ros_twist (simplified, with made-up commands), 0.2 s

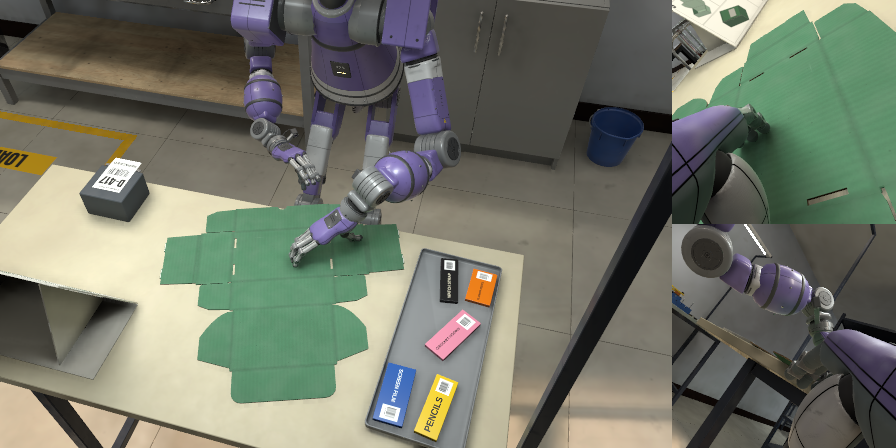R 254 -35 731, 49 59 -64, 42 49 77, 96, tips 15 -12 123, 21 106 124, 4 106 125, -13 107 122. L 533 100 797, 1 -2 -100, -58 82 -2, 96, tips 17 37 106, 21 -129 107, 4 -130 108, -13 -131 105. Base. Camera 1414 398 1916, -64 -20 -74, -28 96 -2

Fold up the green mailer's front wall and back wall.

right_twist: {linear: {x: 0.000, y: 0.000, z: 0.000}, angular: {x: 0.00, y: 0.00, z: 0.00}}
right_gripper: {position: 0.096}
right_thumb: {thumb_x: 0.000, thumb_y: 0.000, thumb_z: 0.000}
right_index: {index_x: 0.000, index_y: 0.000, index_z: 0.000}
right_middle: {middle_x: 0.000, middle_y: 0.000, middle_z: 0.000}
right_ring: {ring_x: 0.000, ring_y: 0.000, ring_z: 0.000}
left_twist: {linear: {x: -0.065, y: -0.002, z: 0.000}, angular: {x: 0.01, y: 0.00, z: -0.17}}
left_gripper: {position: 0.096}
left_thumb: {thumb_x: -0.004, thumb_y: -0.004, thumb_z: 0.005}
left_index: {index_x: 0.000, index_y: 0.000, index_z: 0.000}
left_middle: {middle_x: -0.001, middle_y: 0.002, middle_z: 0.006}
left_ring: {ring_x: 0.000, ring_y: 0.000, ring_z: 0.000}
cmd_vel: {linear: {x: 0.000, y: 0.000}, angular: {z: 0.00}}
